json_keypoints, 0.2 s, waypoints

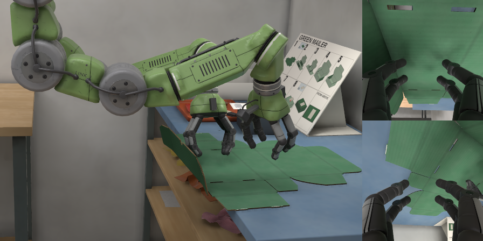R 600 -176 114, 21 27 -94, -52 85 12, 49, tips 19 -32 146, 18 33 147, -18 33 146, -18 -33 146. L 522 23 34, 4 -34 -94, 100 7 1, 66, tips 19 44 146, 18 -38 146, -18 -38 146, -18 37 146. Base. Camera 94 -1412 531, 22 94 -27, 97 -22 5
{"right": {"points": [573.9, -208.3, 226.8, 617.4, -205.6, 109.7, 581.7, -146.8, 118.3], "thumb": [18.7, -32.5, 146.4], "index": [18.4, 32.8, 146.6], "middle": [-18.4, 32.6, 146.5], "ring": [-18.4, -32.7, 146.3]}, "left": {"points": [517.3, 63.4, 147.1, 564.5, 25.7, 34.8, 478.6, 19.8, 33.7], "thumb": [18.5, 43.8, 146.4], "index": [18.4, -38.3, 146.0], "middle": [-18.4, -38.0, 146.1], "ring": [-18.4, 37.4, 146.2]}, "base": [0.0, 0.0, 0.000]}

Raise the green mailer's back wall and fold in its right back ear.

{"right": {"points": [602.0, -229.9, 211.0, 645.8, -215.5, 94.9, 622.3, -153.0, 114.7], "thumb": [18.7, -32.8, 146.5], "index": [18.4, 33.2, 146.6], "middle": [-18.4, 32.9, 146.5], "ring": [-18.4, -33.1, 146.3]}, "left": {"points": [512.5, 63.3, 138.4, 560.6, 25.6, 25.8, 470.7, 19.7, 25.3], "thumb": [18.5, 42.8, 146.5], "index": [18.4, -43.3, 146.2], "middle": [-18.4, -42.9, 146.3], "ring": [-18.4, 42.8, 146.4]}, "base": [0.1, 0.2, 0.000]}
